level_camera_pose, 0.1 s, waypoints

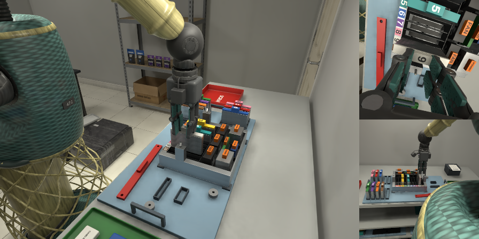R 11 337 527, 0 100 -2, 90 -1 -43, 29. Base. Camera 1372, 0 51 86, 100 1 0
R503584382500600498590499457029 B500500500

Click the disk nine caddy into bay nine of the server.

R503587382498600498590501457000 B501500500
